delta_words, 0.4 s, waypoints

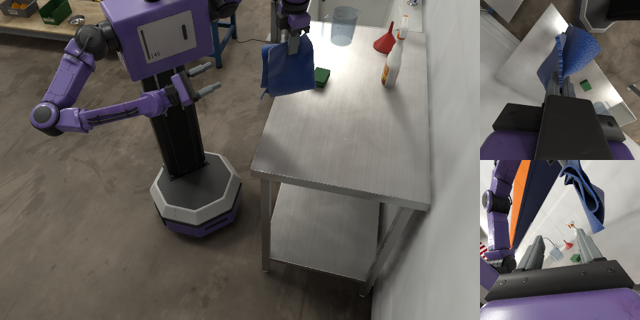R -127 745 974, 92 -24 31, 39 51 -77, 60. L 111 627 930, -2 100 6, -34 -7 94, 8. Camera 1951, -4 77 64, 100 5 0

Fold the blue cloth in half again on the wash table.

R right 0 tipaway 0 L left 50 up 38 near 2 cw 18 close 3
